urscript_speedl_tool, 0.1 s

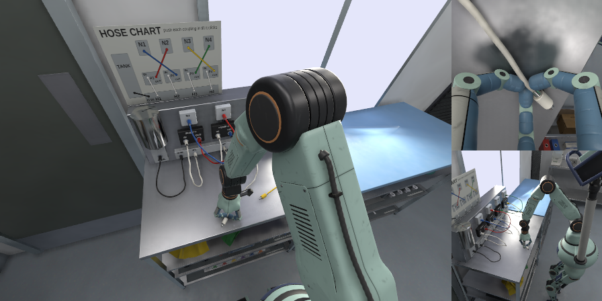R 7 697 315, -6 99 -9, -11 -10 -99, 5, tips 0 -11 131, 11 5 132, -7 3 132. Base. Head -15 45. Camera 695, 0 71 71, 100 0 0

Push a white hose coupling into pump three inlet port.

speedl(in_tool([0.008, 0.003, -0.041, 0.02, 0.00, 0.08]), a=5)
rq_move(255)
set_thumb([0.000, 0.000, 0.000])
set_index([0.000, 0.000, 0.000])
set_middle([0.000, 0.000, 0.000])
set_base([0.000, 0.000, 0.00])
set_head([0.00, 0.00])
